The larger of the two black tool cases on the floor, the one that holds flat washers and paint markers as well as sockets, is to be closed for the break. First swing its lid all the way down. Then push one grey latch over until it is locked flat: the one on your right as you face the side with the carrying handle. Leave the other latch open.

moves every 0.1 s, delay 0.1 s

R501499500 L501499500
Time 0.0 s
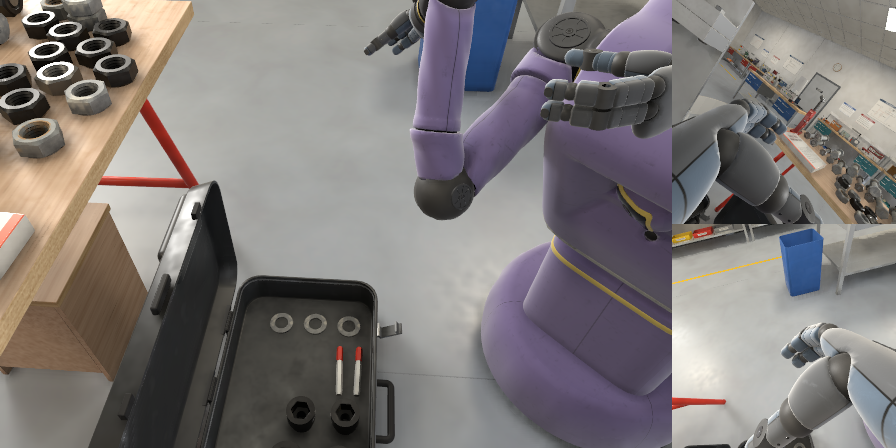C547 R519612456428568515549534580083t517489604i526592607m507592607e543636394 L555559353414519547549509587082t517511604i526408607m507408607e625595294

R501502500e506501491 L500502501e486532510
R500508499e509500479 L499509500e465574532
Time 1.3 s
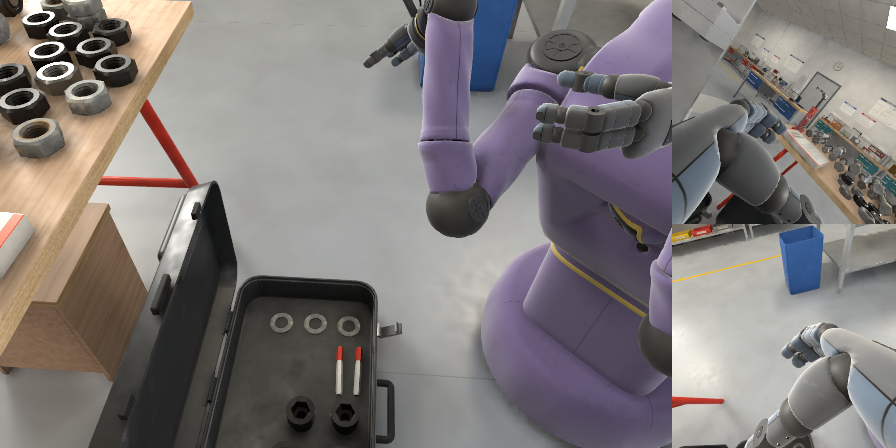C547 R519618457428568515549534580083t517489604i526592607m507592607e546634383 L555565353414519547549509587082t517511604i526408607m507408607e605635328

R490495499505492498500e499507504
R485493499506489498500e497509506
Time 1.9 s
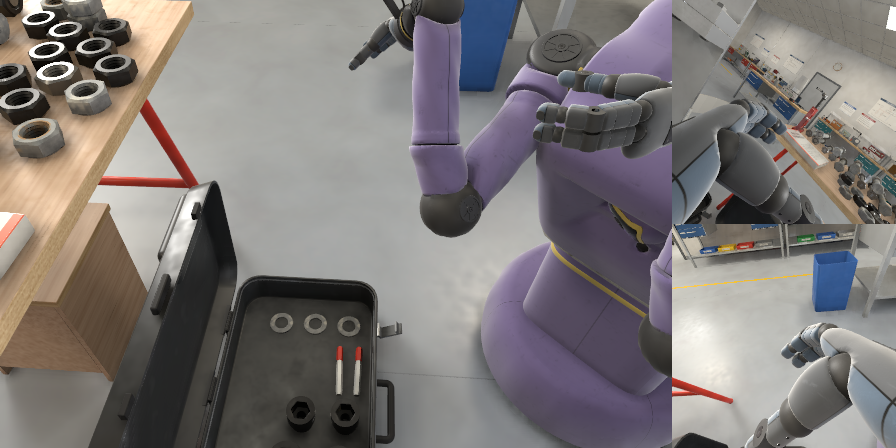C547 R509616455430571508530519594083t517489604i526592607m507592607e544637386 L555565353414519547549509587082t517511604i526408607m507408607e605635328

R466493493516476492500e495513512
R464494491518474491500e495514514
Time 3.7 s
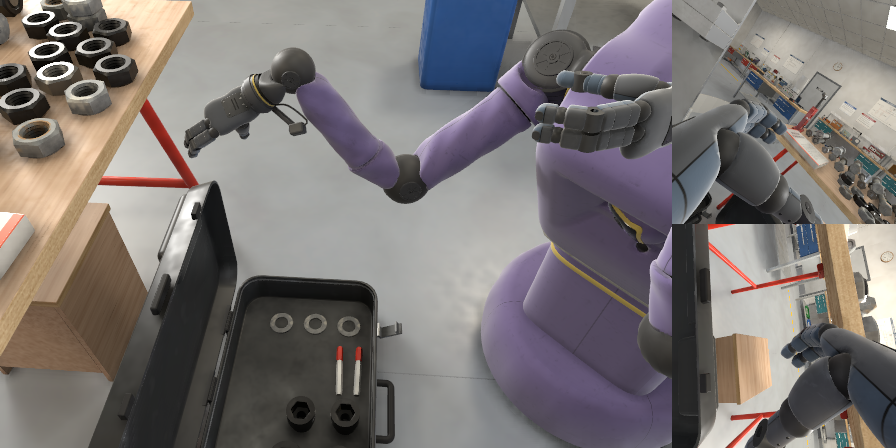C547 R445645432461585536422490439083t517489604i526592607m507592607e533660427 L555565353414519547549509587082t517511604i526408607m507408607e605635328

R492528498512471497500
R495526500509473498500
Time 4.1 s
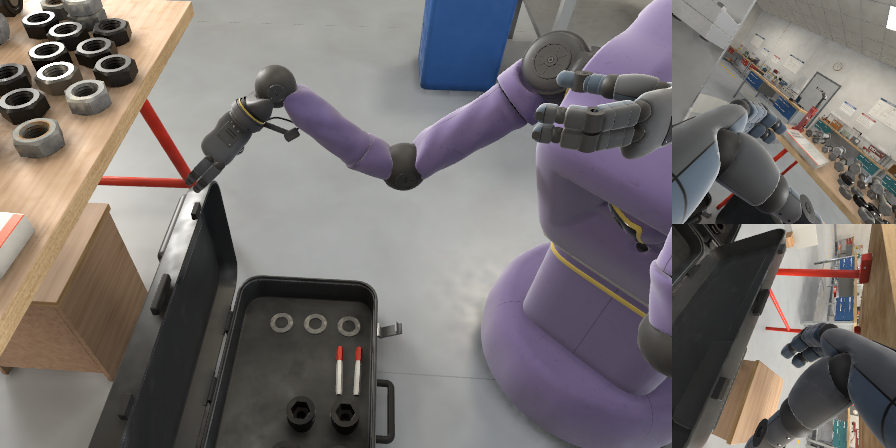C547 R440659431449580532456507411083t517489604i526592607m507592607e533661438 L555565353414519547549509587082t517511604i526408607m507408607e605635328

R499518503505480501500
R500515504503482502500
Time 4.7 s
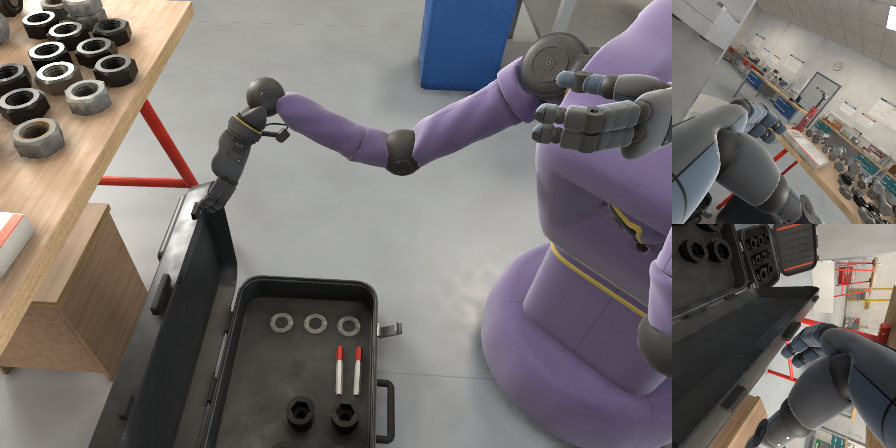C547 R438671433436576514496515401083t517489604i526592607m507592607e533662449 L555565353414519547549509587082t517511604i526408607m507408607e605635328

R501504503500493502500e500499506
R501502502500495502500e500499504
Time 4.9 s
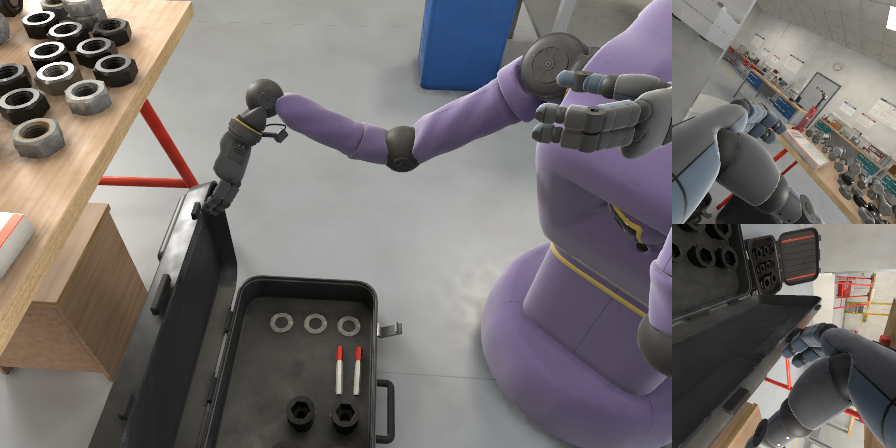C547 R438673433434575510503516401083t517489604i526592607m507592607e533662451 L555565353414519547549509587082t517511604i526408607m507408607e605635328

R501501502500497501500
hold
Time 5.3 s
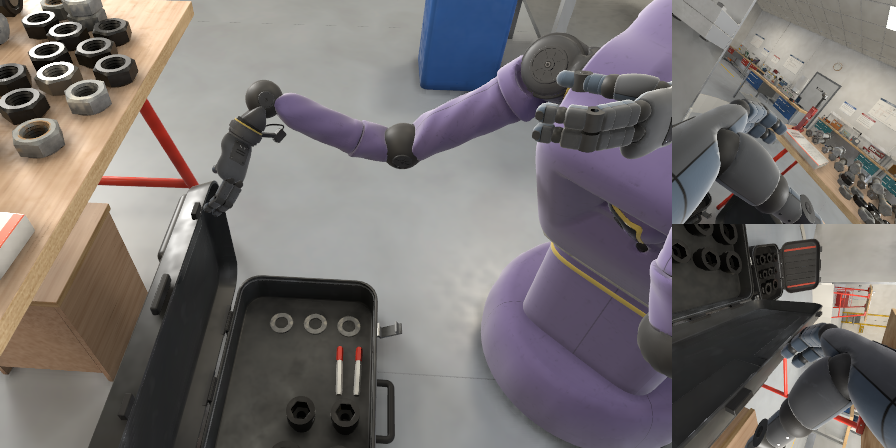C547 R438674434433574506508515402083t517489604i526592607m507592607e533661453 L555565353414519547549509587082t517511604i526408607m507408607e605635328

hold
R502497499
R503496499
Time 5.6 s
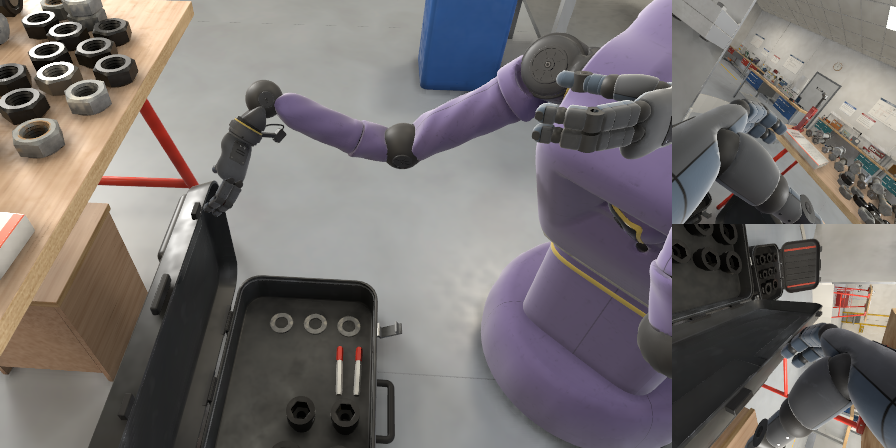C547 R438674434433574506508515401083t517489604i526592607m507592607e533661453 L555565353414519547549509587082t517511604i526408607m507408607e605635328

R502496500
hold
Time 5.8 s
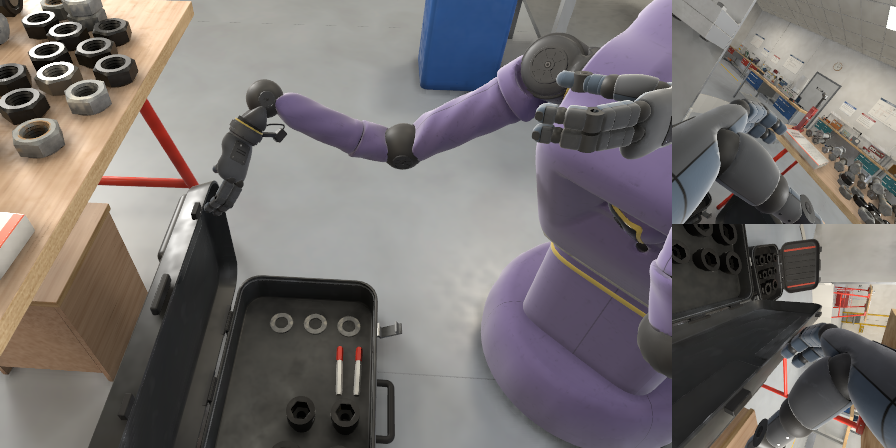C547 R438673433433574506508515402083t517489604i526592607m507592607e534662453 L555565353414519547549509587082t517511604i526408607m507408607e605635328

hold
R501500500t500501500i500499500m500499500
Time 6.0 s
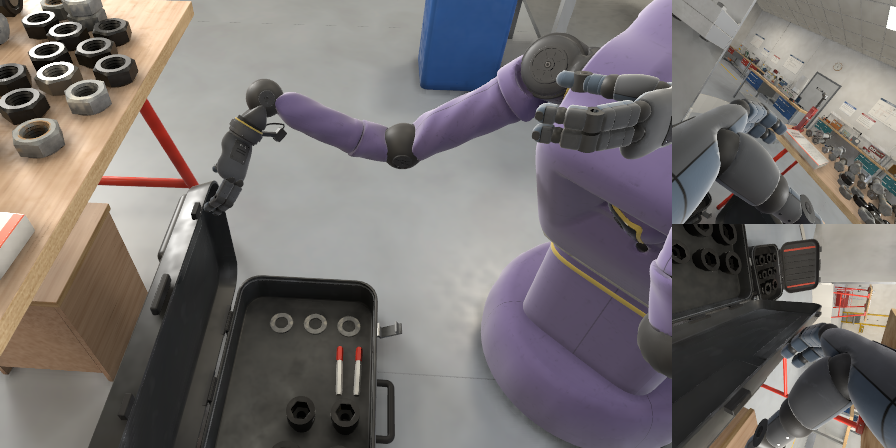C547 R438673434433574506508515401083t517489604i526592607m507592607e534661453 L555565353414519547549509587082t517511604i526408607m507408607e605635328

R495509501t500511501i500488500m500488500
R489520501
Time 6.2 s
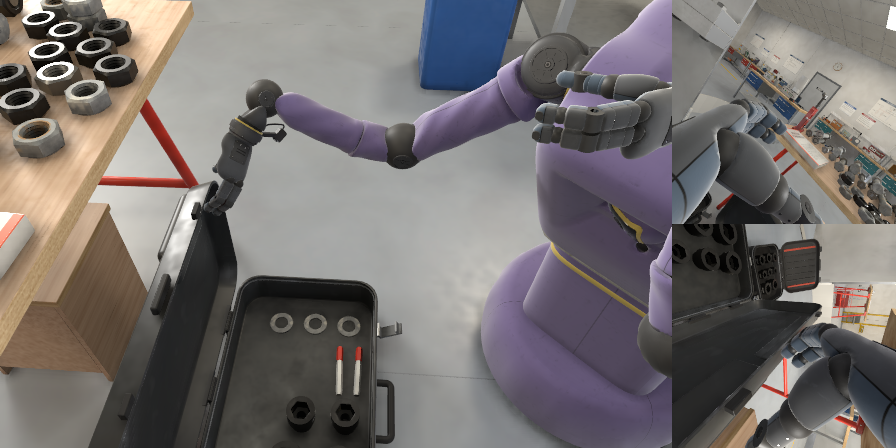C547 R438674434433574506508515401083t517490604i526591607m507591607e534661453 L555565353414519547549509587082t517511604i526408607m507408607e605635328

R485525502i500489500m500489500
R484526502500500501500t500506500i500496500m500496500
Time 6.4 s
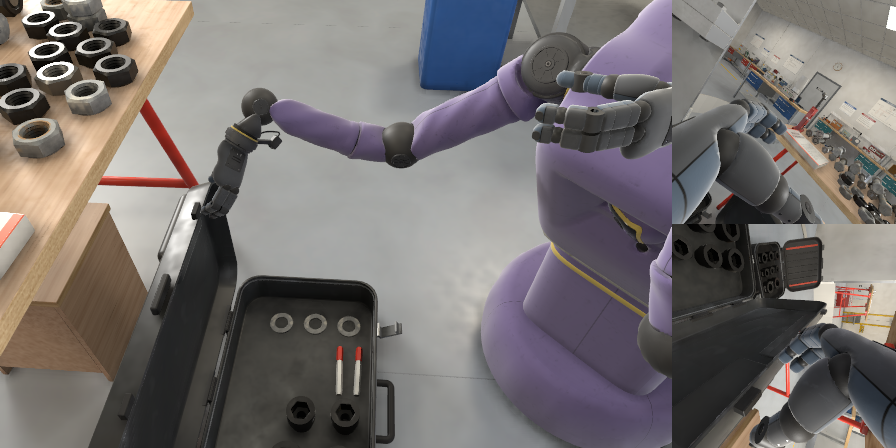C547 R434680434433574506508515401067t517499605i526581607m507581607e533660452 L555565353414519547549509587082t517511604i526408607m507408607e605635328

R485521502t500505501i500498500m500499500
R488515501t500513501i500493500m500496500
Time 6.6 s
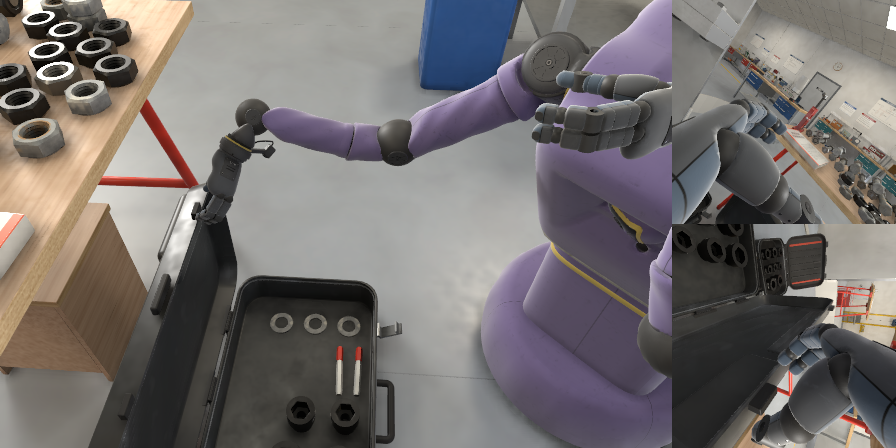C547 R430686434432573506508515401062t517502605i526579607m507579607e531658451 L555565353414519547549509587082t517511604i526408607m507408607e605635328

R491509501t500505500i500497500m500499500
R494506500t500509500i500493500m500497500
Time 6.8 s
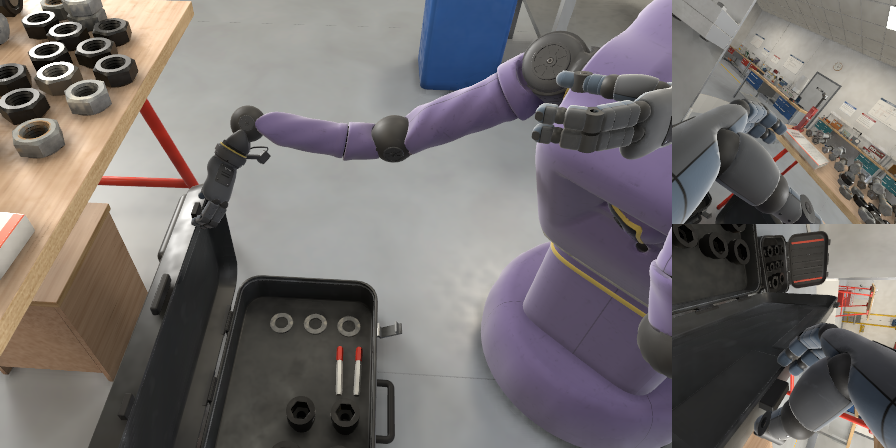C547 R427689434432573506508515401053t517508606i526576607m507576607e528655451 L555565353414519547549509587082t517511604i526408607m507408607e605635328

R497502500t500494500i500501500m500501500
Rt500494500
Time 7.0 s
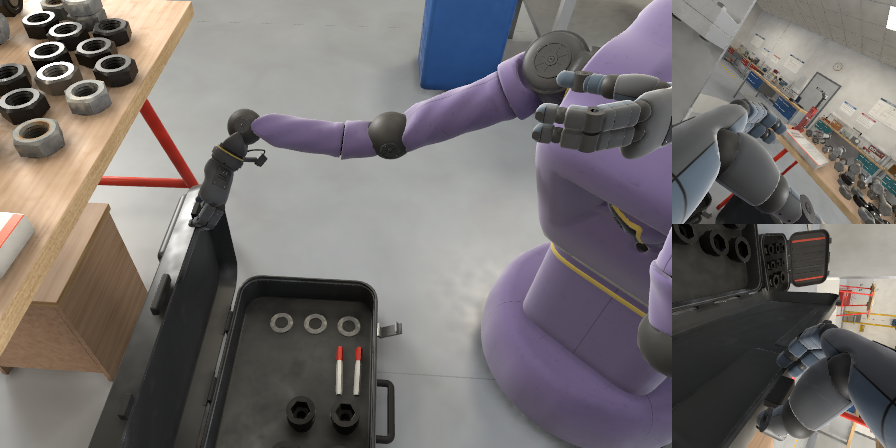C547 R426691434432573506508515401049t517511606i526575607m507575607e527653450 L555565353414519547549509587082t517511604i526408607m507408607e605635328

hold
Ri500502500m500502500
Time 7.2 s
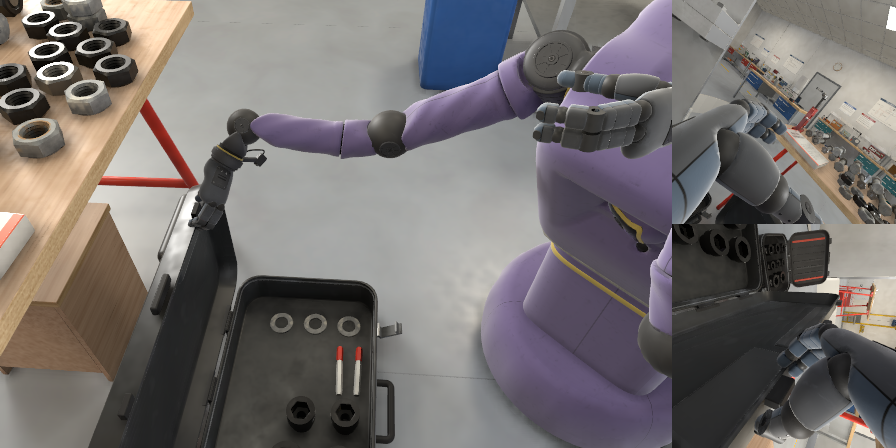C547 R426691435432573506508515401055t517505606i526576607m507576607e526652450 L555565353414519547549509587082t517511604i526408607m507408607e605635328

Rt500503500i500494500m500494500
Rt500510500i500488500m500488500
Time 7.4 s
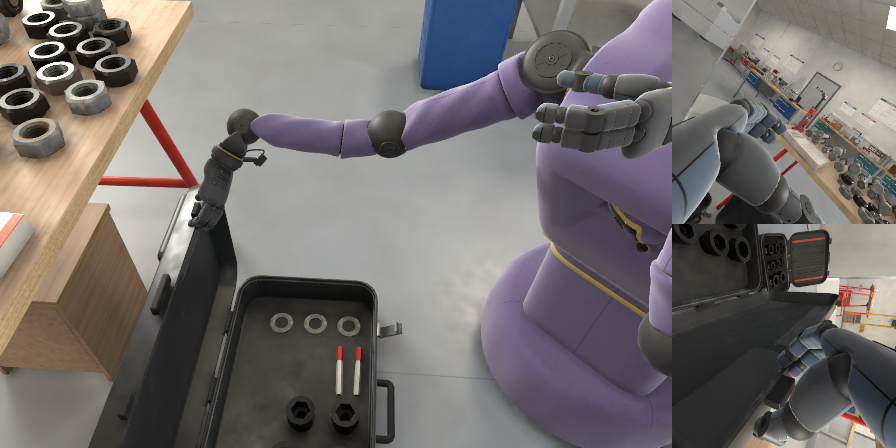C547 R426691435432573506508515401056t517504606i526576607m507576607e526652450 L555565353414519547549509587082t517511604i526408607m507408607e605635328

Ri500488500m500488500
Rt500509500i500488500m500488500
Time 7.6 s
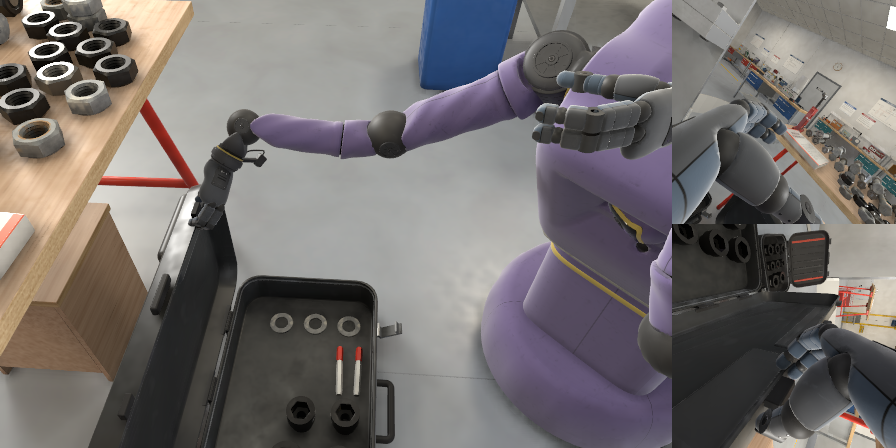C547 R426691434432573505508515401045t517510606i526570607m507570607e526652450 L555565353414519547549509587082t517511604i526408607m507408607e606635328

R501498501t500509500i500489500m500489500
Rt500502500i500494500m500494500
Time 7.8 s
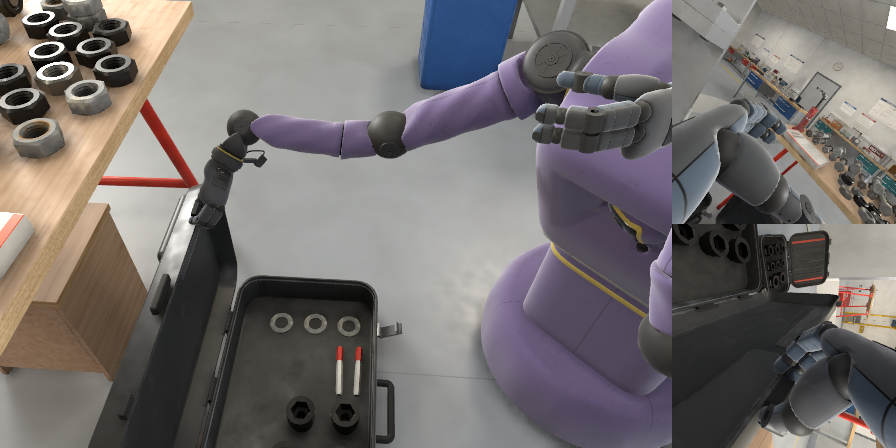C547 R426691434432573505508515401035t517514606i526565607m507565607e526652450 L555565353414519547549509587082t517511604i526408607m507408607e605635328

Rt500496499i500494499m500494499
Rt501513497i500490497m500495498
R501497501t503529492i500482493m500490497
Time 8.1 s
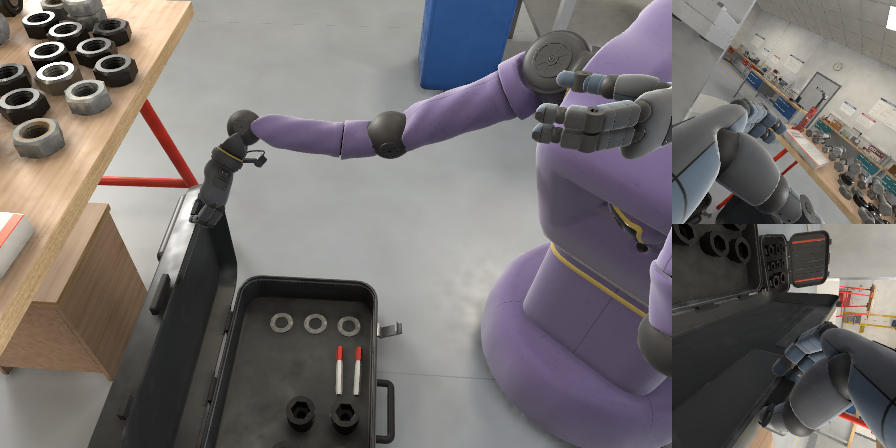C547 R426691434432573506508515401033t516513606i526562607m507562607e526652450 L555565353414519547549509587082t517511604i526408607m507408607e605635328

R506497501500500500500t504538486i500475488m500486495
R513497500500500499500
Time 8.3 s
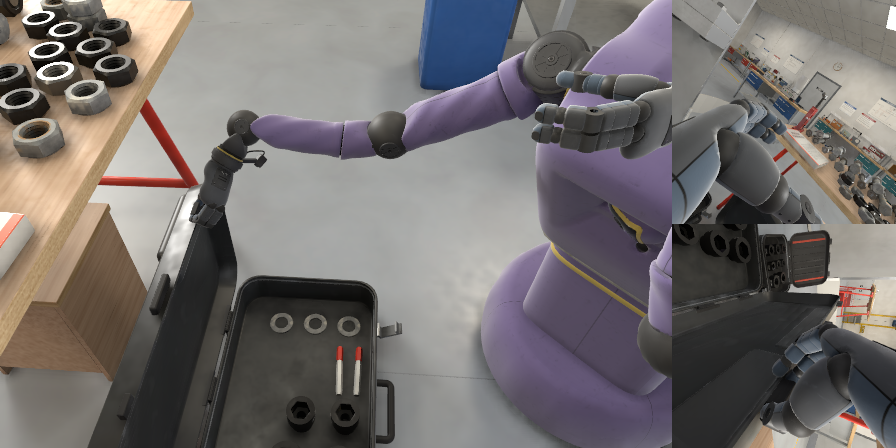C547 R426691434432573506508515402029t517517605i526561607m507561607e526652450 L555565353414519547549509587082t517511604i526408607m507408607e605635328

R524497498500500497500t504537485i500473487m500484494
R534497498500501496500t503535486i500474488m500485495
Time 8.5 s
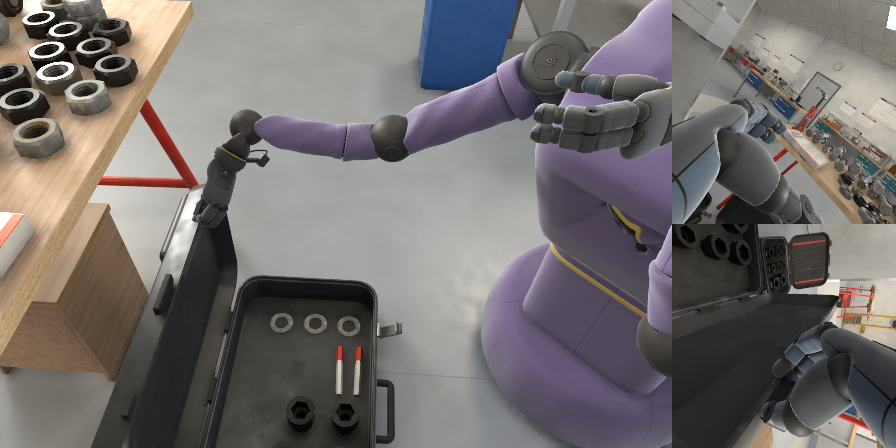C547 R429691434433574506509515402028t517517605i526561607m507561607e528655450 L555565353414519547549509587082t517511604i526408607m507408607e605635328

R543500497499501495500t503533488i500476489m500486495
R550504498499500495500t502529490i500479491m500488496e534534504
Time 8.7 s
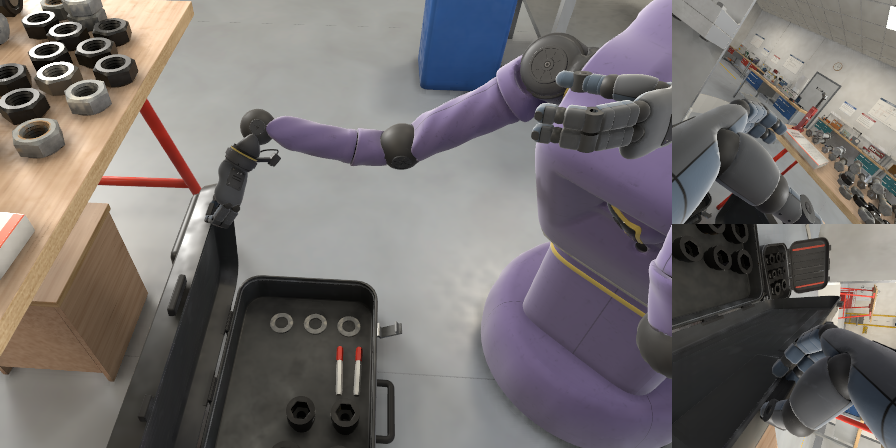C547 R436691434435576506509515402028t517517606i526561607m507561607e533661452 L555565353414519547549509587082t517511604i526408607m507408607e605635328

R554507497499500494500t501525493i500481493m500489497
R555510497500500493500t501522494i500483494m500490497
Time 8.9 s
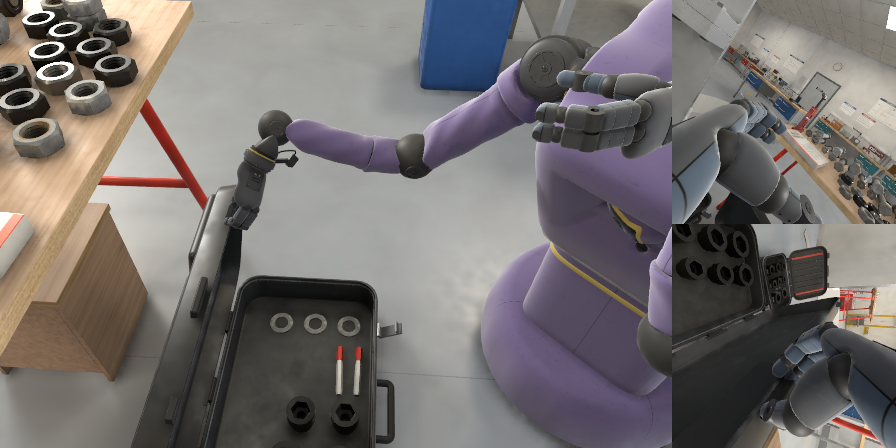C547 R447692433438578505510514401028t517517606i526561607m507561607e540668453 L555565353414519547549509587082t517511604i526408607m507408607e605635328

R554514498500500493500t501521495i500484495m500491498
R552518499500500493500t500519495i500485495
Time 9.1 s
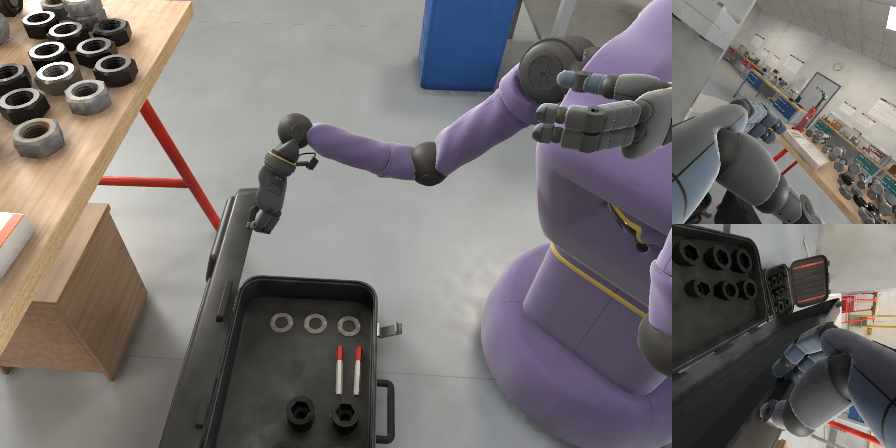C547 R458695432441581505510514401028t517517606i526561607m507561607e549675455 L555565353414519547549509587082t517511604i526408607m507408607e606635328

R550522498500500492500t500518496m500492498e538520499
R548526497500501492500i500485495
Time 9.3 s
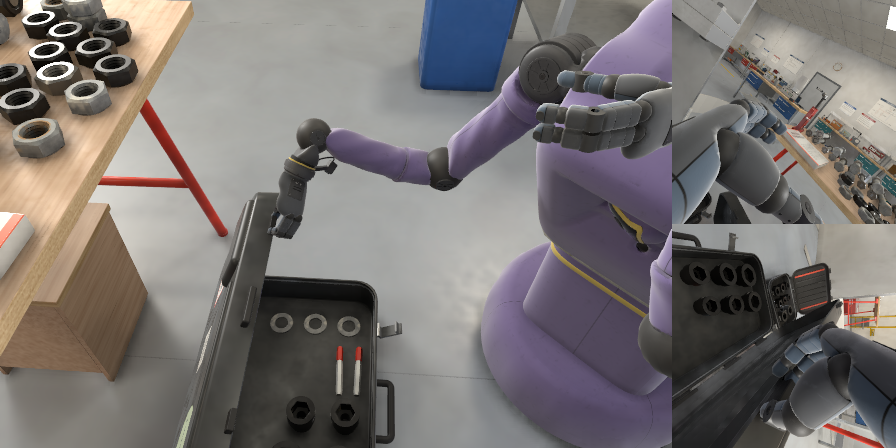C547 R469699432444583505511513401029t517517606i526561607m507561607e557680456 L555565353414519547549509587082t517511604i526408607m507408607e606635328

R548529497500501492500t500523494i500483494m500490497
R547532498500500493500t501526493i500482493m500489497
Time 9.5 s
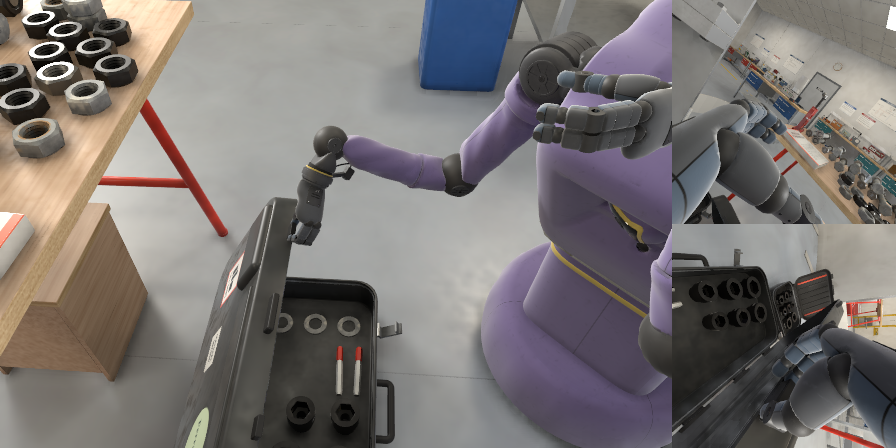C547 R479704431448586505511512401029t517516606i526560607m507560607e565684456 L555565353414519547549509587082t517511604i526408607m507408607e606635328

R545535498500500493500t501527492i500481493e539507510
R543536498500500492500i500481492m500488496e536502519
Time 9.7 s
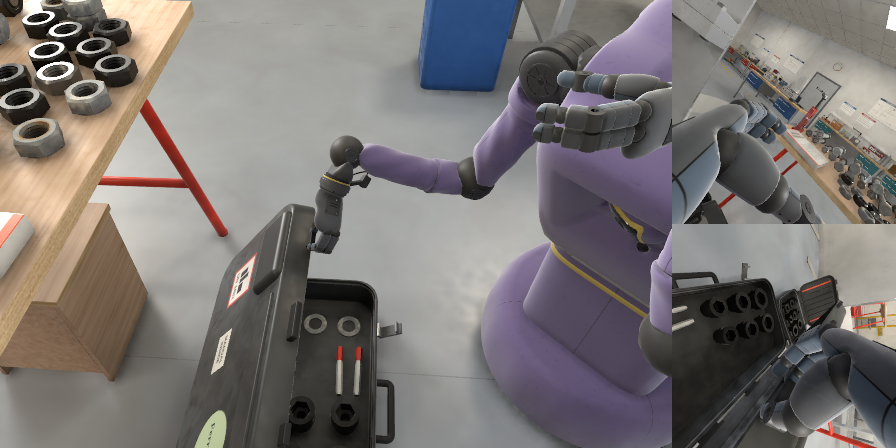C547 R489711431452588505512511401028t517516606i526560607m507560607e575686456 L555565353414519547549509587082t517511604i526408607m507408607e606635328

R540539499500500492500m500489497e531497526
R537540500499500493500e527496522
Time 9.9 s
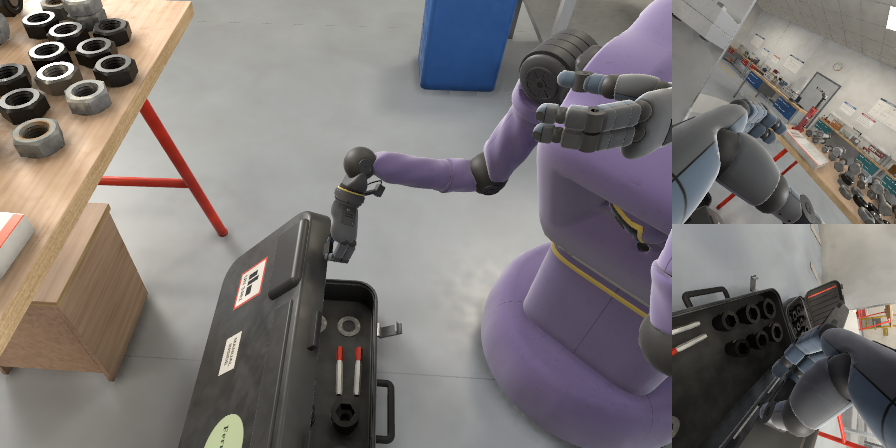C547 R498719430457590505512511401028t518516606i526560606m507560606e583687460 L555565353414519547549509587082t517511604i526408607m507408607e606635328

R535543500499501493500t500528492e523496517
R533545500500501493500e518497512
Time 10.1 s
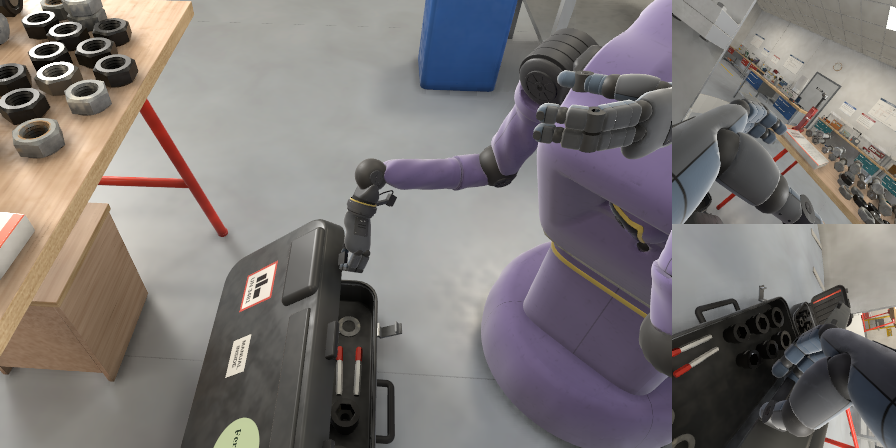C547 R506727430461592504513510401028t518516606i526560607m507560607e589686466 L555565353414519547549509587082t517511604i526408607m507408607e606635328

R528545500500500494500e511496510
R525546501500500494500t500526492i500482493m500490497e504497507
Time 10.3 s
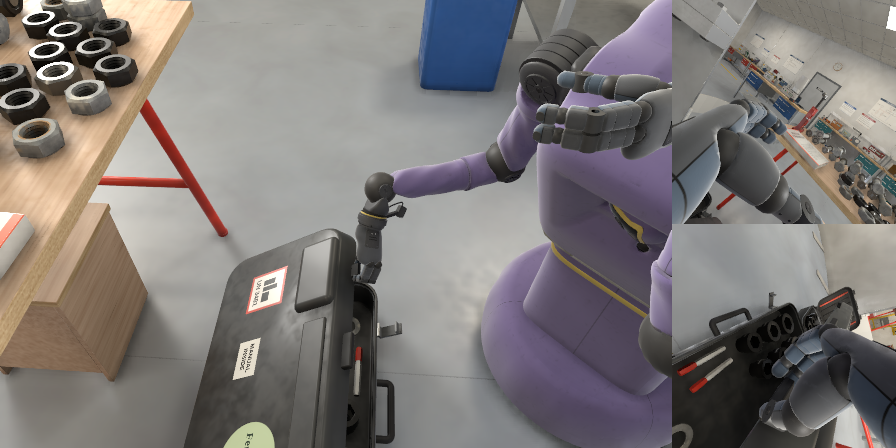C547 R513737429465594504513509401028t518516606i526560606m507560606e594685469 L555565353414519547549509587082t517511604i526408607m507408607e605635328

R521547502500501494500
R518549502500501493500t499525493i500483493
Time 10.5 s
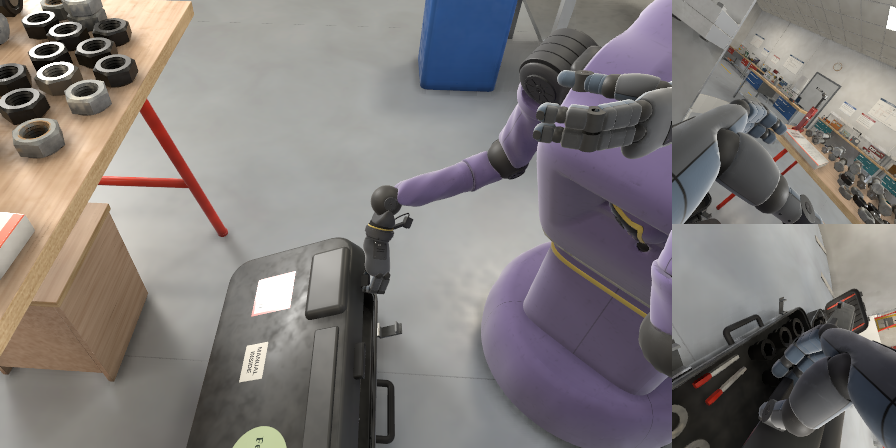C547 R519748429470595504514508401028t518517606i526560607m507560607e596684471 L555565353414519547549509587082t517511604i526408607m507408607e606635328

R513547501500501494500
R509544501500501495500t498524493m500490497
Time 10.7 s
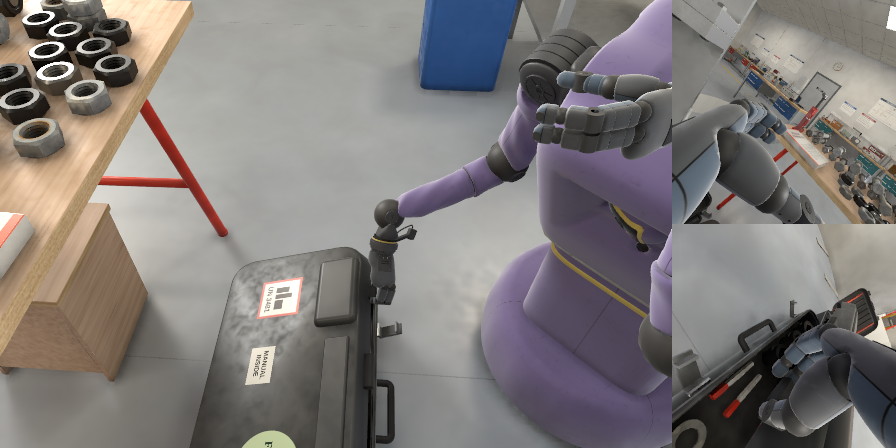C547 R523759429475597503514507401028t519517606i526560607m507560607e595685469 L555565353414519547549509587082t517511604i526408607m507408607e605635328

R506540501500501496500t498523493i500483494
R504535501500501496500t498524493
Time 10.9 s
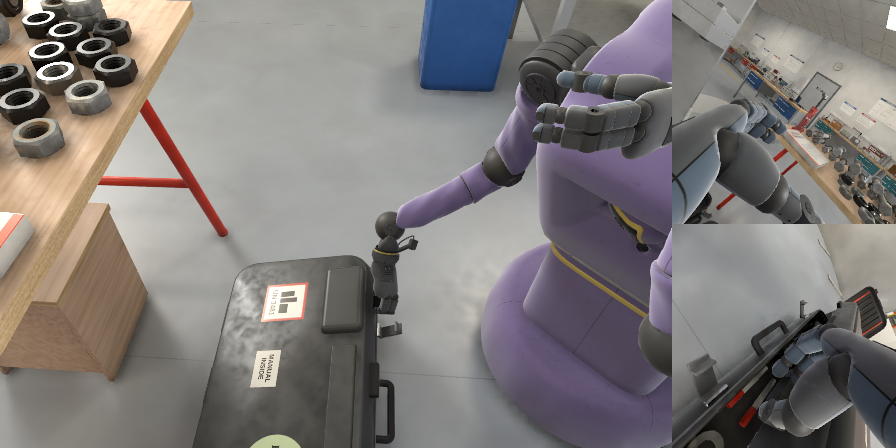C547 R526769429478598503515506401028t519517606i526560606m507560606e593686466 L555565353414519547549509587082t517511604i526408607m507408607e605635328

R502529501501501497500t498525493i500482493
R500523502501500497500
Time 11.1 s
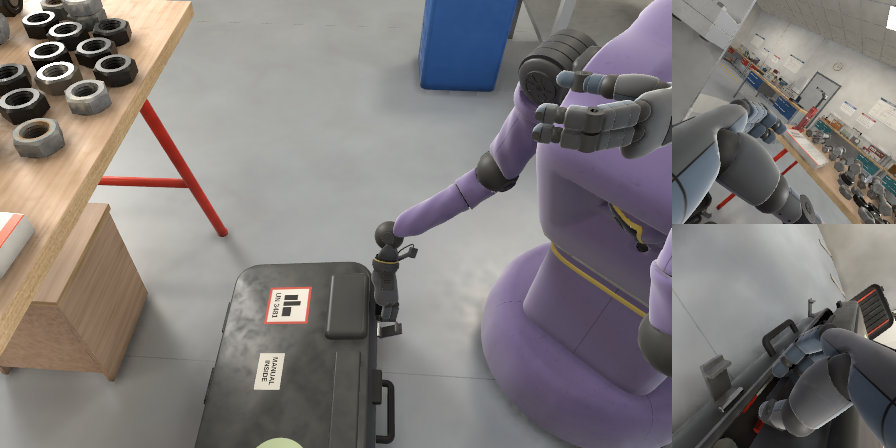C547 R527777429482598503515505401028t519517606i526560607m507560607e589687463 L555565353414519547549509587082t517511604i526408607m507408607e605635328

R499517502500500498500
R499512502500501499500
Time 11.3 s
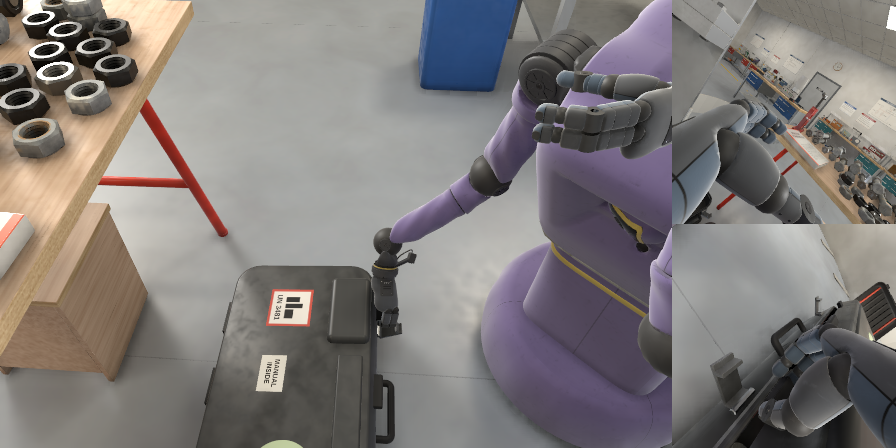C547 R528782429484599503515505401028t519517606i526560607m507560607e585687460 L555565353414519547549509587082t517511604i526408607m507408607e605635328

R499508502501501499500
R498506502t497525492
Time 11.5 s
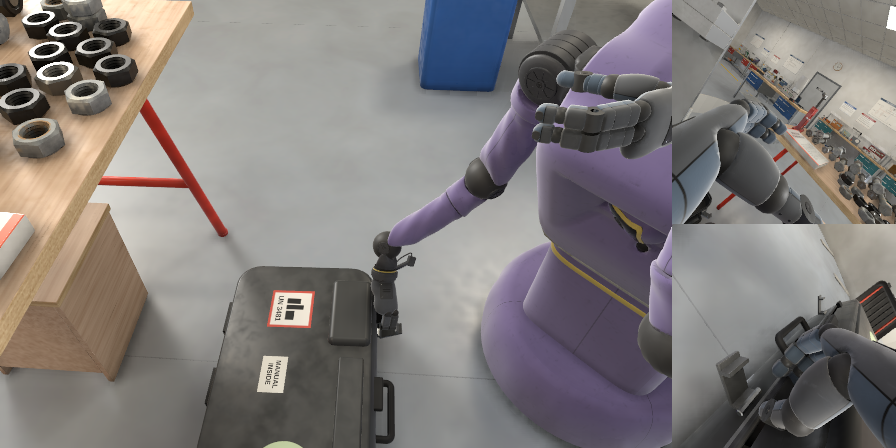C547 R528785429485599502515505401028t519517606i526560607m507560607e582687458 L555565353414519547549509587082t517511604i526408607m507408607e605635328

R498505502
R498503502
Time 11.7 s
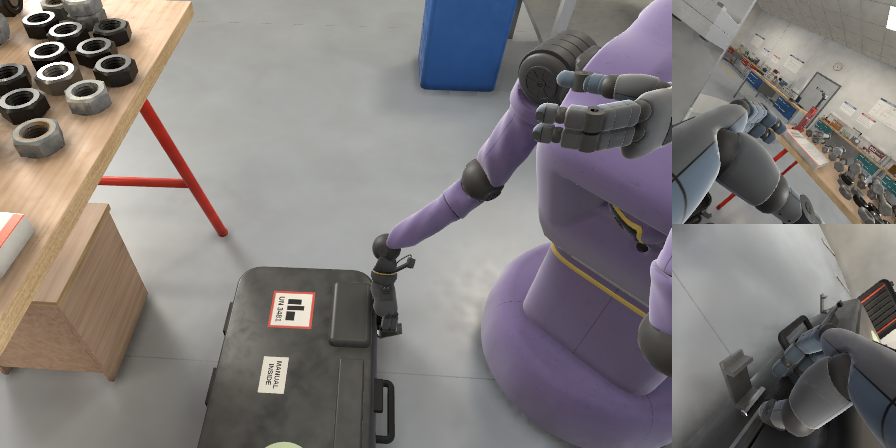C547 R528787429485599503515505401028t519517606i526560607m507560607e580687456 L555565353414519547549509587082t517511604i526408607m507408607e605635328

R498502502500500499500
R499501502
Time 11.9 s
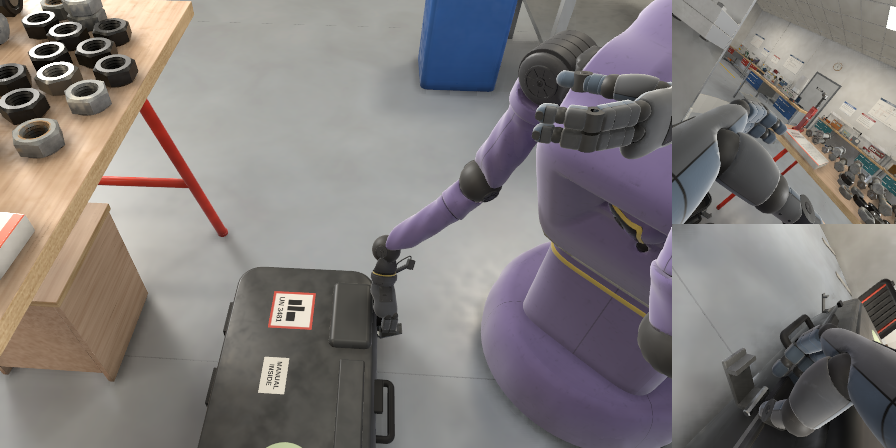C547 R528788429485599503515505401028t519517606i526560607m507560607e579687455 L555565353414519547549509587082t517511604i526408607m507408607e605635328

R499501502
R499501502
